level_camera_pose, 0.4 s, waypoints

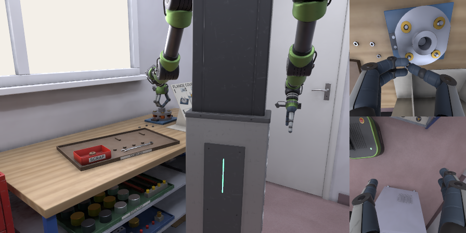R 628 392 1398, 0 100 0, 35 0 94, 126, tips 0 -75 146, 12 74 147, -12 74 147. L -83 331 1674, 0 100 0, 74 0 67, 0, tips 0 9 130, 12 -6 131, -12 -6 131. Base. Camera 436, 0 23 97, 100 1 0
R657598599500600500535500594126t500500500i500500500m500500500 L479583669500600500574500567000t500500500i500500500m500500500 B500500500

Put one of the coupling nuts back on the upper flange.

L480586670500600500576500565000t500491495i500507496m500507496
